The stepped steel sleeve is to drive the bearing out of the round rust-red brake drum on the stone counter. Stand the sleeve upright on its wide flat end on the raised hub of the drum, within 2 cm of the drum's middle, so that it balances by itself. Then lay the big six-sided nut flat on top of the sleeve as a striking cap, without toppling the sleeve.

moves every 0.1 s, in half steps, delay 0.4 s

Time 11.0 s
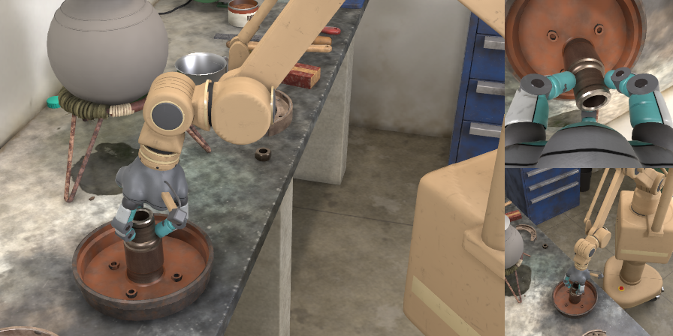C533 R455681489473596501404473507043t500469618i529517619m472516619e542560485

hold
hold
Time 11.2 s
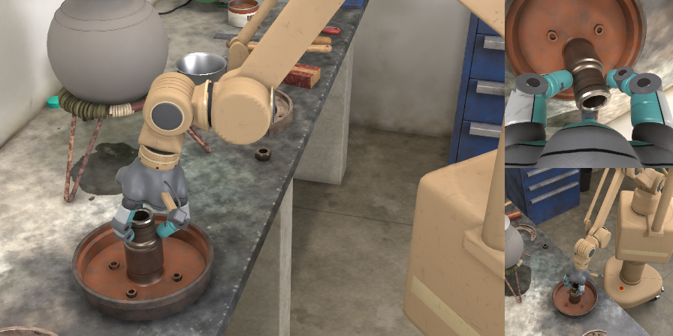C533 R455682489473596501404473507055t500462619i533519619m467519619e541560485

R503488500t500496500i503502500m497502500
R503474500
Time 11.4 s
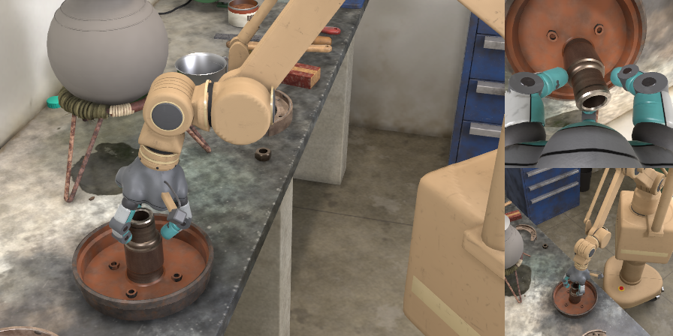C533 R455682489473596501404473507060t500460619i535520619m465520620e541560485

R504456501t500497500
R506440502
R511424508
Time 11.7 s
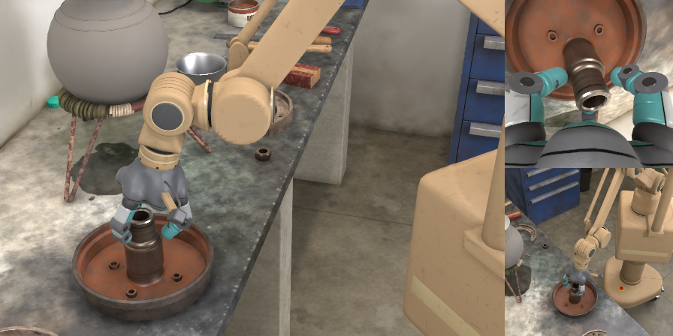C533 R455681489473596501404473507061t500459619i536521619m465520620e542559485

R520420520
R532446548500502497500
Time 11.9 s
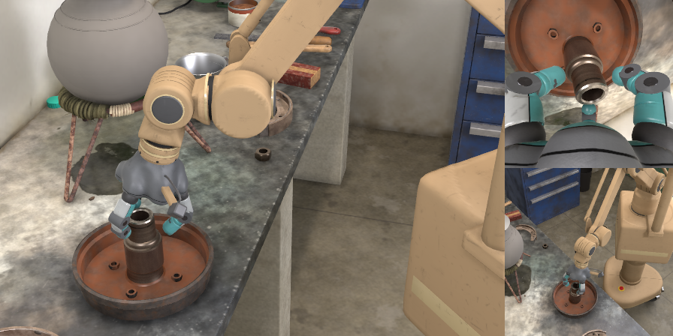C533 R455676489473596501404473507066t500456619i538522619m463522620e544556485

R541480575499504494500
R544506589499506492500
